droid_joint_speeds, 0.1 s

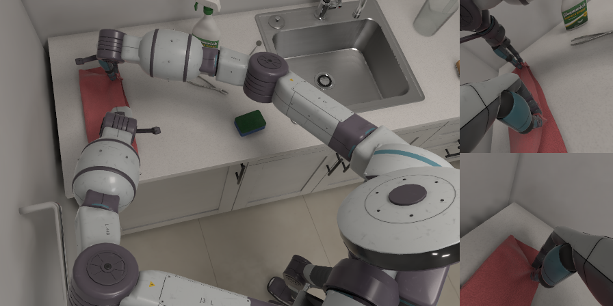R joints 98 20 -69 49 43 -82 71, 996 -222 61, -9 11 -99, 72 -67 -14, 0, tips 20 44 153, 25 65 155, 5 63 153. L joints 124 21 -120 86 88 -37 26, 807 -53 62, -4 9 -100, -73 68 9, 0, tips 19 -45 154, 26 -65 155, 7 -64 154. Torso joints 489. Camera 322 365 1300, 13 -40 -91, -86 -50 10

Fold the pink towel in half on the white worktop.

[-0.06, 0.04, 0.02, 0.06, 0.02, -0.05, 0.02, 1.00, 0.000, 0.000, 0.000, 0.000, 0.000, 0.000, 0.000, 0.000, 0.000, -0.05, -0.03, 0.05, -0.05, 0.17, -0.13, -0.14, 1.00, 0.000, 0.000, 0.000, 0.000, 0.000, 0.000, 0.000, 0.000, 0.000, 0.000]
